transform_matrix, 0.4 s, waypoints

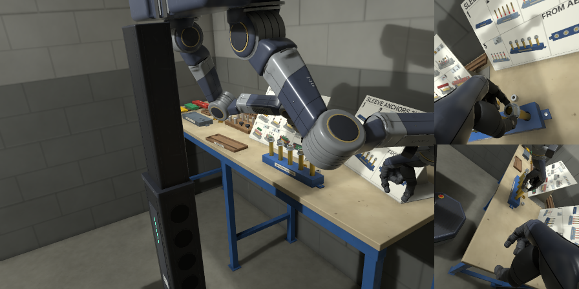R 376 -406 143, 0 0 -100, 14 99 0, 23, tips 16 20 124, 15 73 125, 7 43 74, -10 41 66, -21 39 60. L 433 -45 120, 0 1 -100, -97 -25 0, 11, tips 15 -29 124, 15 -65 126, 7 -44 74, -10 -40 66, -21 -39 60. Base. Camera -358 -833 595, 42 83 -35, 87 -48 -8
right matrix: -0.990 0.138 0.001 0.376 0.138 0.990 -0.005 -0.406 -0.001 -0.004 -1.000 0.143; gripper: 0.023; thumb: 0.016 0.020 0.124; index: 0.015 0.073 0.125; middle: 0.007 0.043 0.074; ring: -0.010 0.041 0.066; little: -0.021 0.039 0.060
left matrix: 0.251 -0.968 -0.004 0.433 -0.968 -0.251 0.006 -0.045 -0.006 0.002 -1.000 0.120; gripper: 0.011; thumb: 0.015 -0.029 0.124; index: 0.015 -0.065 0.126; middle: 0.007 -0.044 0.074; ring: -0.010 -0.040 0.066; little: -0.021 -0.039 0.060
base: 0.000 0.000 0.000

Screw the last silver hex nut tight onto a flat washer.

right matrix: -0.990 0.138 0.001 0.376 0.138 0.990 -0.006 -0.406 -0.001 -0.006 -1.000 0.143
left matrix: 0.234 -0.972 -0.005 0.433 -0.972 -0.234 0.007 -0.045 -0.008 0.003 -1.000 0.119; gripper: 0.000; thumb: 0.017 -0.052 0.116; index: 0.019 -0.044 0.118; middle: 0.007 -0.044 0.070; ring: -0.010 -0.040 0.062; little: -0.020 -0.040 0.056
